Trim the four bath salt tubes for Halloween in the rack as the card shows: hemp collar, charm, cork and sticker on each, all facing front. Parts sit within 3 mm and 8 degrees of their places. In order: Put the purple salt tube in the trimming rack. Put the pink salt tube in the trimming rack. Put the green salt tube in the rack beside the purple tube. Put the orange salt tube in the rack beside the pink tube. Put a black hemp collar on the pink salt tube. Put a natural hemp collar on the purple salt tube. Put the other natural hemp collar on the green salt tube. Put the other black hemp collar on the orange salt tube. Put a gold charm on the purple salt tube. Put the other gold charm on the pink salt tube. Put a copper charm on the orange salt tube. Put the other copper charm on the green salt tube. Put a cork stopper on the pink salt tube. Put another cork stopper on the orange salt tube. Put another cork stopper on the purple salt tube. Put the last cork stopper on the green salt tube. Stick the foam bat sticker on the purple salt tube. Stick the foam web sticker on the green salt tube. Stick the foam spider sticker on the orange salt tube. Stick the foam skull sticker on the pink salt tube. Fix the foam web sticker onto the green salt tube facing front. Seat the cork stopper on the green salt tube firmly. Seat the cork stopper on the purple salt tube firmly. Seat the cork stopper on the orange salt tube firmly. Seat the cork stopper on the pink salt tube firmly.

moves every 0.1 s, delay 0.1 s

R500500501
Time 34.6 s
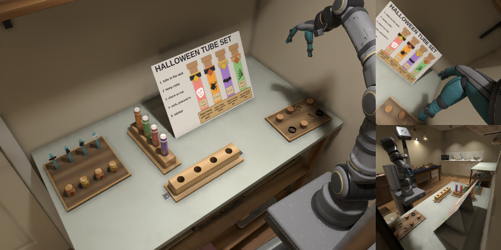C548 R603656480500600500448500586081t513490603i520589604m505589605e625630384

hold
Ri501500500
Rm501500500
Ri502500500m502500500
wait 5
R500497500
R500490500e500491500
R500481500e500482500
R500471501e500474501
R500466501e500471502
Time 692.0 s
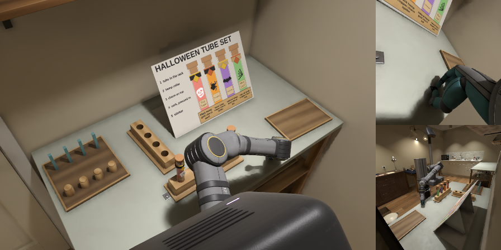C548 R587742431503600507534493594003t514527590i515548592m505537557e519660369

hold
hold
hold
hold
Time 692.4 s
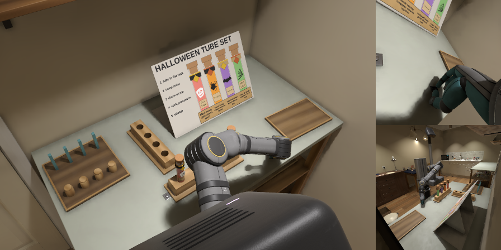C548 R587740431503600507534493594003t514527590i515548592m505537557e519660369

R500496499501502504500
R499493497503503507500
R498490496504505510500
R498488494505506512500
R497487494506507513500
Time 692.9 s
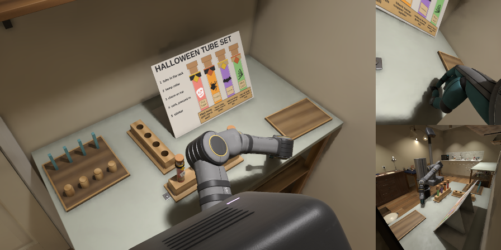C548 R587739431499600508536493593003t514527590i515548592m505537557e520658368

R497486493506507514500
R495486492507507514500
R495486492507507515500
R494486492507508515500e505487495
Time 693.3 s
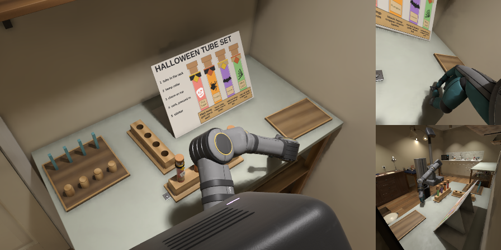C548 R586735429487598515543492590003t514527590i515548592m505537557e522653367

R494486492507509516500
R492486491507509517500
R491485490507509517500
R489485488508509518500
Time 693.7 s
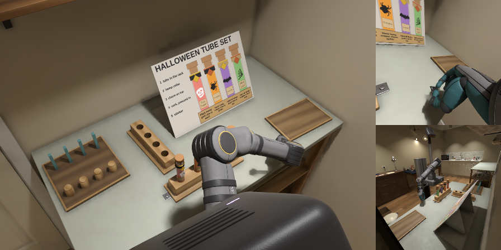C548 R584731427473593524552493585003t514527590i515548592m505537557e524649365

R488485487508509518500
R486485485509510519500
R484485485509510519500i501498499
R482486485509510519500
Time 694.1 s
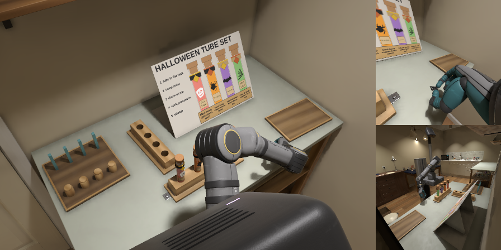C548 R580726423458583536562498579003t514527590i515548592m505537557e525643362

R480487485509510520500e500484488
R479489485509510520500
R478491484509510520500
R478493485509510520500
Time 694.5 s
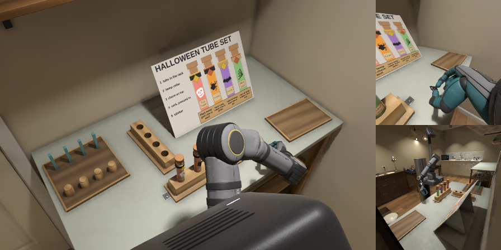C548 R574721419447570548570504571003t514527590i516548592m505537557e526638359

R477494487509510521500
R477495489509511522500
R477496491509511522500
R478497493510511521500
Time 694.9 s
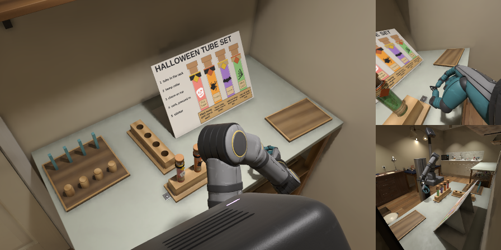C548 R567719415440552560576513564003t514527590i516548592m505537557e526634356

R479500494509510520500t501503499i500496499
R480501496509510519500
R481502497508508517500e498505505
R483502499507507514500
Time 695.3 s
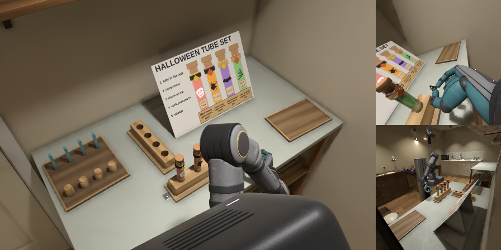C548 R560718413438532571578524557002t514527590i516547593m505537557e527633355

R485502500505506512500
R486502503504505510500
R487502505504505509500
R488502507504504508500
